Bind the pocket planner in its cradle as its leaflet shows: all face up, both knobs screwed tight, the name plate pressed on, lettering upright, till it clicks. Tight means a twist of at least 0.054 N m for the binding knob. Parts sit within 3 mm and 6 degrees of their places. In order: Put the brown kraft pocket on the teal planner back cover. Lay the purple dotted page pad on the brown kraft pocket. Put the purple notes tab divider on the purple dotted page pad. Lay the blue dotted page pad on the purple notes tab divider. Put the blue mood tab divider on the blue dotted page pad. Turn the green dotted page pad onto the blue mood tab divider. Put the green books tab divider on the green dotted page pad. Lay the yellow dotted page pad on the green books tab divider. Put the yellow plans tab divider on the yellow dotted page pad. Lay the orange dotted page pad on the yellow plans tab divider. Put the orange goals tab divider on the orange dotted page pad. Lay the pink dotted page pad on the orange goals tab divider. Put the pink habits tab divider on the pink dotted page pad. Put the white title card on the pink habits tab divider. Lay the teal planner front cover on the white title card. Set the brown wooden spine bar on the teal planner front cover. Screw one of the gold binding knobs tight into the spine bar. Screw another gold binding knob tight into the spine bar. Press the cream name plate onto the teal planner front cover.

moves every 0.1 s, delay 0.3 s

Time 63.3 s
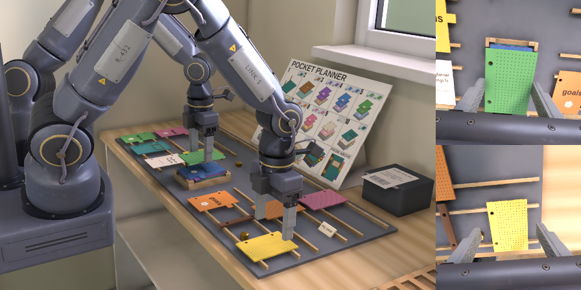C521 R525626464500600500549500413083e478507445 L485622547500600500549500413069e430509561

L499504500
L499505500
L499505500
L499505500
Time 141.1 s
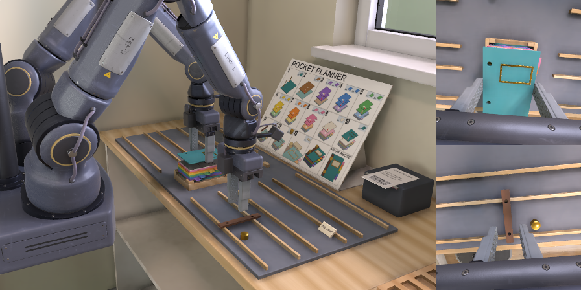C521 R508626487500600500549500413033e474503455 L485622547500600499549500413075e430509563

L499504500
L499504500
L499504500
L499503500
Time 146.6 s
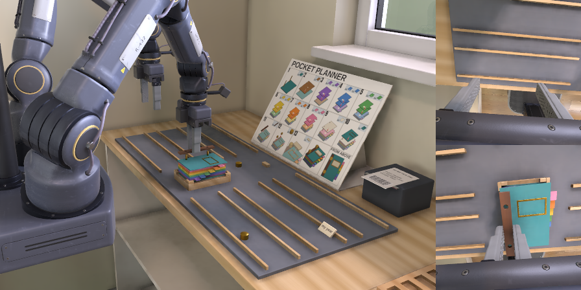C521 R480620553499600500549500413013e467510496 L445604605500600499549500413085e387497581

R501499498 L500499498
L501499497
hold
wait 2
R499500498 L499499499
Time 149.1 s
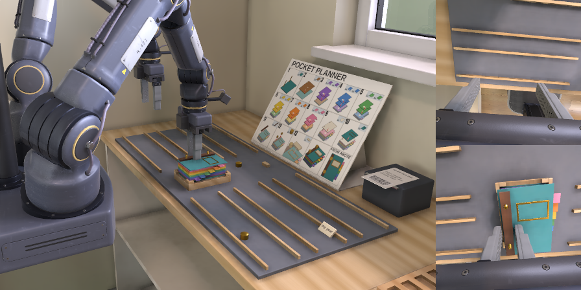C521 R480624553499600500549500413023e467511497 L445604604500600499549500413085e387497581

R500493499
R500486498500500500513
R502482492
R505482483
R511488469
R516495458
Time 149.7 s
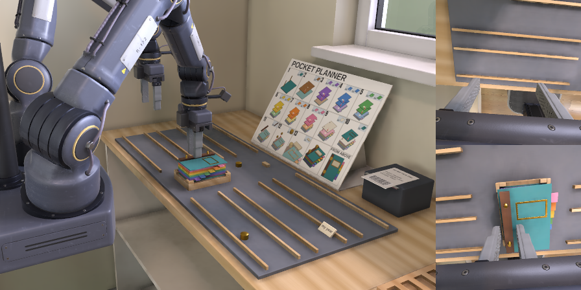C521 R481622553499600500549500413023e467510496 L445604604500600499549500413085e387497581

R519499451
R519500448
R519501448
R520501447
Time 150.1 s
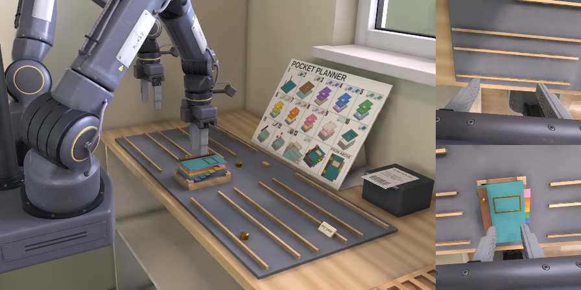C521 R485617542499600500549500413036e468505486 L445604604500600499549500413085e387497581

R519503448
R519505448
R519508448
R520509448
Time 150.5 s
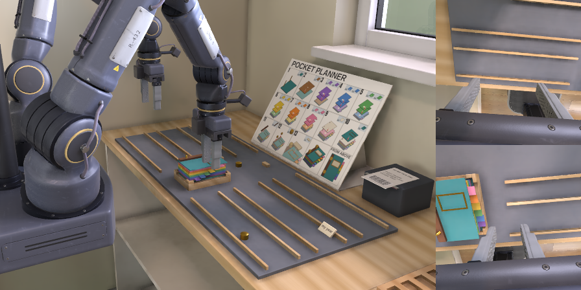C521 R492617523499600500549500413036e470502472 L445604604500600499549500413085e387497581

R519511449
R519511448
R518510452
R516509457
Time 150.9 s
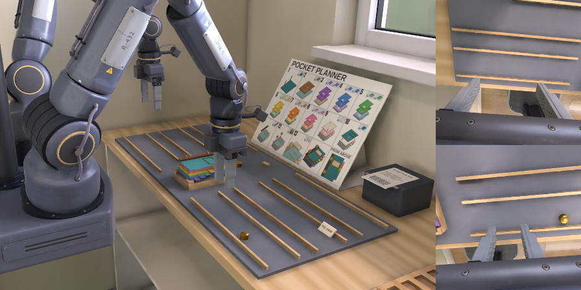C521 R501621499499600500549501413036e471501460 L445604604500600499549500413085e387497581

R512507469
R507504480
R503501491
hold
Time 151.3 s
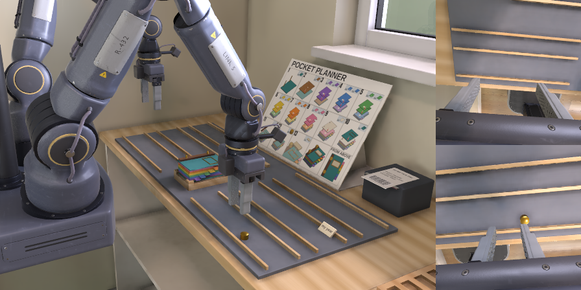C521 R509625479499600500549501413036e473503451 L445603604500600499549500413085e387497581

hold
R499500500
hold
hold
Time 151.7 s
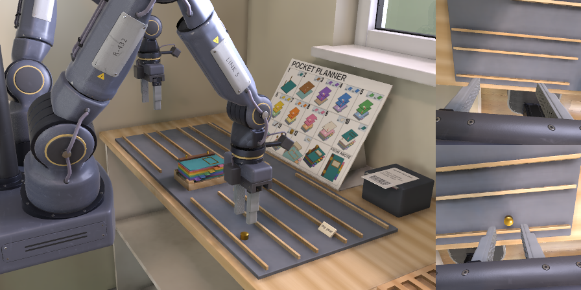C521 R511626474499600500549500413036e474503449 L445603604500600499549500413085e388497581

hold
R498500500
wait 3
R500505500
R500512499
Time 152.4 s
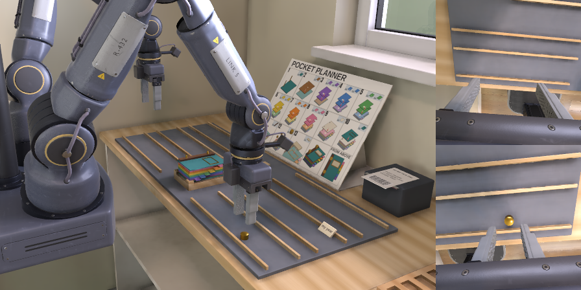C521 R511627474499600500549500413036e474503449 L445603604500600499549500413085e388497581

R499519499
R499521498
R499520499
R499515499500500499500
R499508500
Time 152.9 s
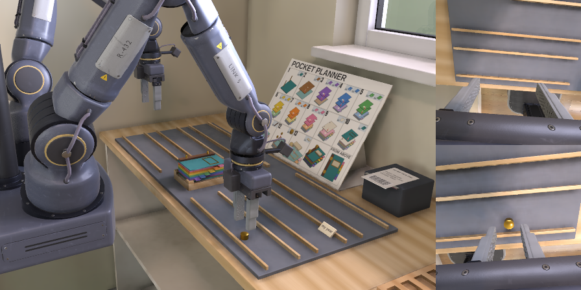C521 R511631474499600500549500413036e477506451 L445603604500600500549500413085e388497581

hold
hold
R500499500500500500473
hold
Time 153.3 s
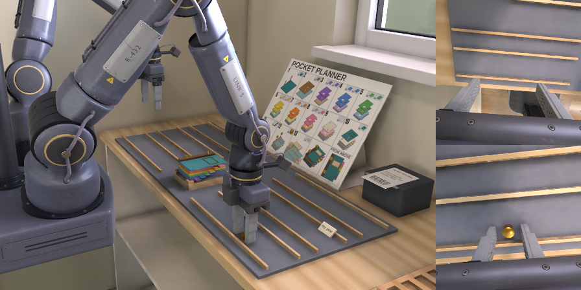C521 R511638474500600500549500413036e482509453 L445603604500600500549500413085e388497581

hold
hold
R499499499
hold
hold
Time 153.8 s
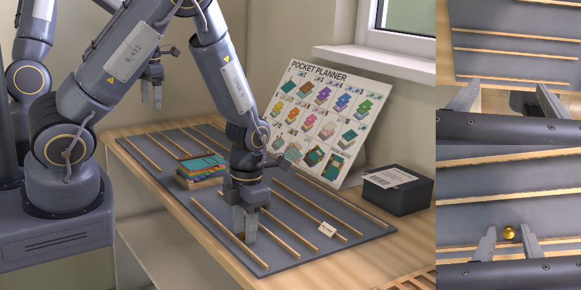C521 R511638474500600500549500413036e482509453 L445603604500600500549500413085e387497581

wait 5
R499498500
R499493500
R499486500
R499473503
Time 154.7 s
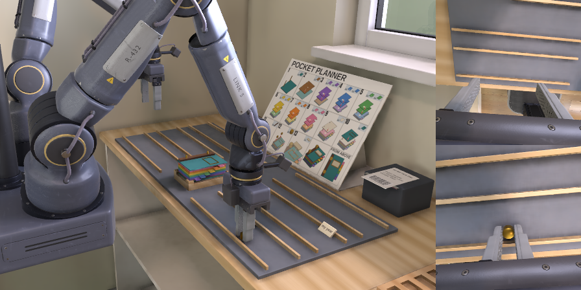C521 R511638474500600500549500413017e482509453 L445603604500600499549500413085e388497581

R497462507
R494457518
R492460529
R489470540
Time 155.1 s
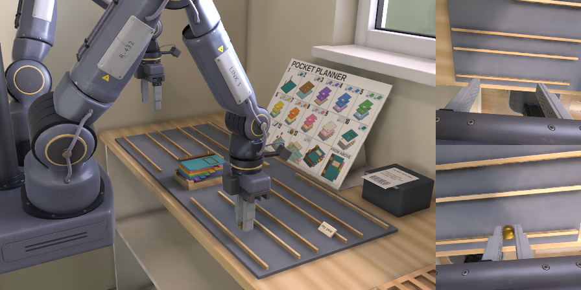C521 R511632474500600500549500413017e478506451 L445604604500600500549500413085e387497581

R487482547
R486493550
R486497553
R485499553e508506528
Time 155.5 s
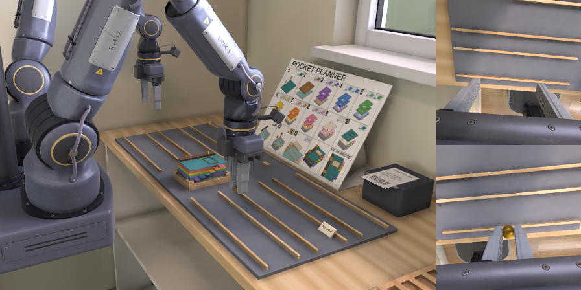C521 R507615488500600500549500413017e468499451 L445603604500600500549500413085e388497581

R485499553
R485500553
R486500552
R486499552
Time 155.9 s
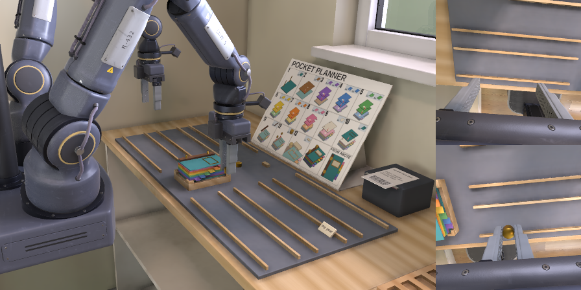C521 R501614510500600499549499413017e470501462 L445604604500600500549500413085e388497581

R485499553
R485499553
R486500552
R487499547
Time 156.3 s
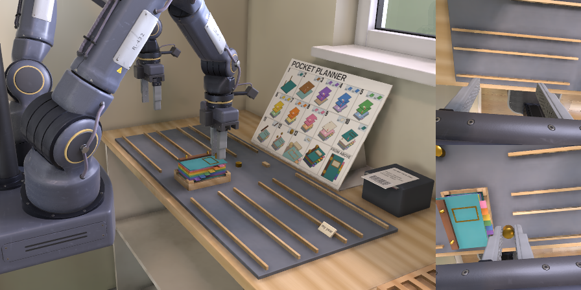C521 R496614532500600499549499413017e471504476 L445604604500600500549500413085e387497581

R489500538
R493502525
R496504513
hold
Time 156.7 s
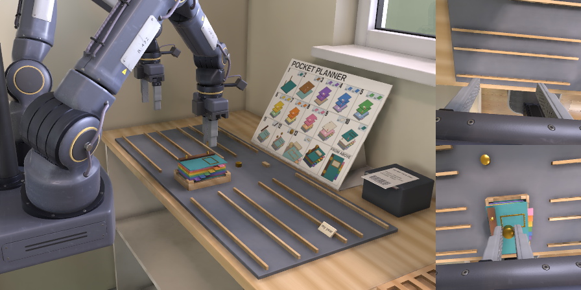C521 R490614552500600499549499413017e470509491 L445604604500600499549500413085e387497581

hold
hold
hold
hold
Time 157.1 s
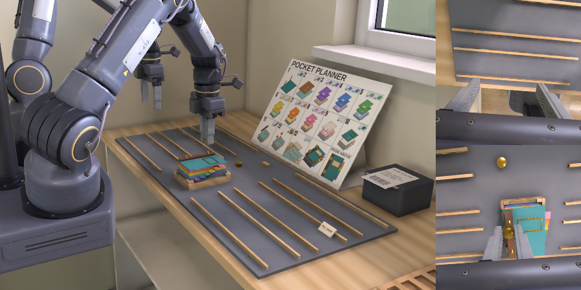C521 R489616558500600500549500413017e469512496 L445604604500600499549500413085e387497581

hold
R501499498
hold
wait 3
R499501499
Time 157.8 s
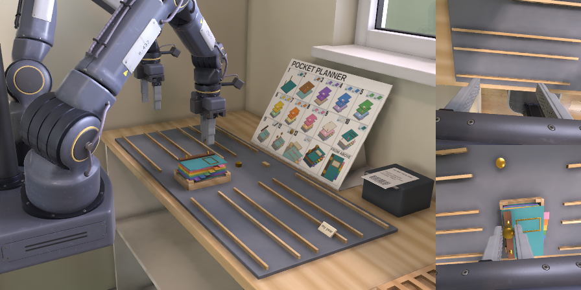C521 R489615557500600500549500413017e470512496 L445604604500600499549500413085e387497581

R499503499
R499505499
R500505499
R500505499
R500505499
R499505499
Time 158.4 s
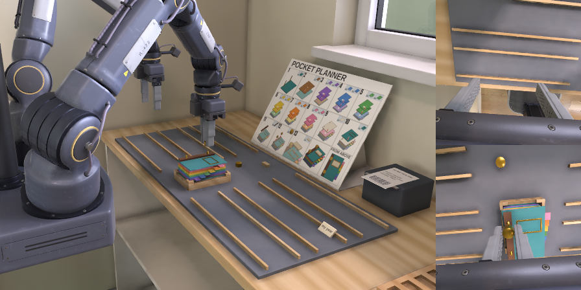C521 R489617557500600500549500413017e470513497 L445604604500600499549500413085e387497581

R499505499
R500504499
R500503499
R500503499
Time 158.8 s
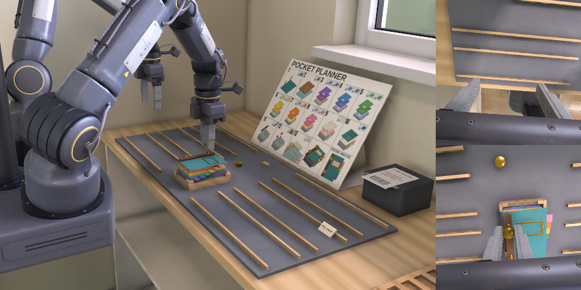C521 R489619557500600500549500413017e470514497 L445604604500600499549500413085e387497581

R499503499
R500502499
R500501499
hold
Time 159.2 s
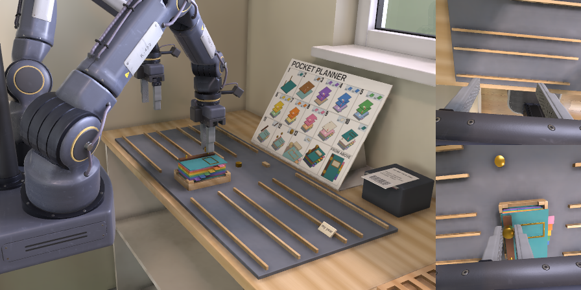C521 R489621557500600500549500413017e471514498 L445604604500600499549500413085e387497581

R499500499
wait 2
R499500499500521500500
R499500499500542500500
R499500499500552500500
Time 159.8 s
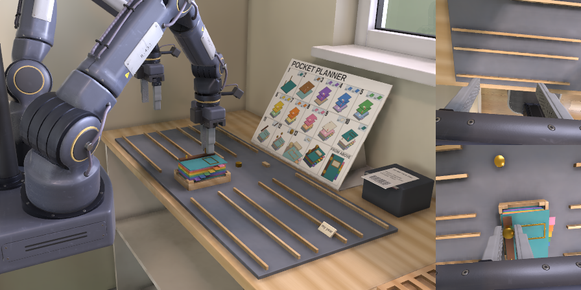C521 R489622557500600500549500413017e471515499 L445604604500600499549500413085e387497581

R499500499500552500500
R499500499500552500500
R499500499500552500500
R499500499500553500500
